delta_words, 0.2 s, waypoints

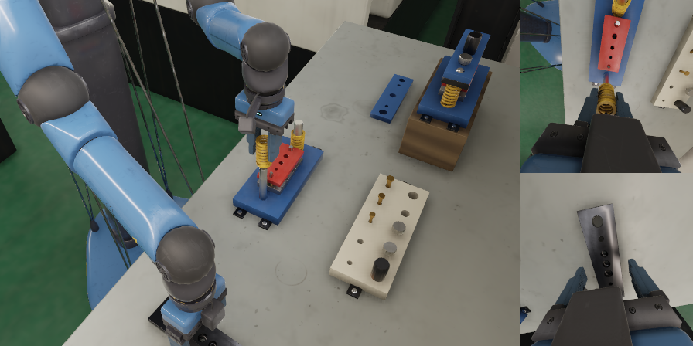R -95 745 343, 0 100 0, -57 0 -82, 78. L 11 623 649, 0 100 0, 87 0 -50, 31. Base. Camera 789, 0 73 69, 100 0 0

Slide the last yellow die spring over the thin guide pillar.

R right 0 L down 30 tipaway 0 close 9
